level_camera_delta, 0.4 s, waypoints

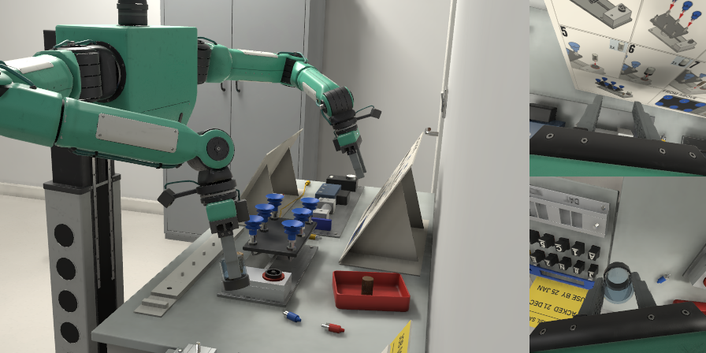R -42 425 967, 23 95 -20, -7 22 97, 42. L 283 417 1637, 37 93 -9, -25 0 -97, 47. Base. Camera 575, 1 26 97, 100 -3 0

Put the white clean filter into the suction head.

R500500500500500500490 L555505642500478500500
